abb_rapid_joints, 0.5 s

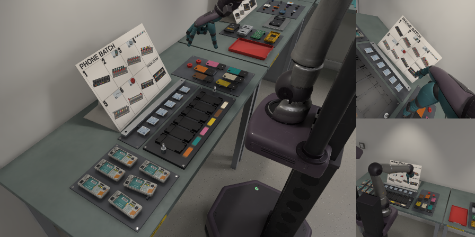R joints 14 -4 -10 114 33 46 -61, 440 -80 249, 0 -1 -100, 95 31 0, 91, tips 15 -5 125, 24 102 126, 6 101 125, -10 40 66, -21 39 59. Torso joints 680. Camera 5 819 737, 39 -64 -67, -85 -52 0
MoveAbsJ [14.1,-4.0,-10.2,114.3,32.9,45.6,-60.8], vmax, fine, tool0;
g_MoveTo 91.4;
Set_thumb [15.1,-4.8,125.0];
Set_index [23.9,101.8,125.6];
Set_middle [5.8,101.4,125.5];
Set_ring [-9.7,40.3,65.8];
Set_little [-21.5,39.1,59.5];
Set_torso [680.0];

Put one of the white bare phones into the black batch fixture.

MoveAbsJ [5.7,-5.8,-3.2,122.0,38.3,42.6,-69.0], vmax, fine, tool0;
g_MoveTo 84.6;
Set_thumb [15.1,-3.8,125.0];
Set_index [24.1,99.5,125.4];
Set_middle [6.8,96.4,125.5];
Set_ring [-9.8,40.4,66.8];
Set_little [-20.7,39.1,60.0];
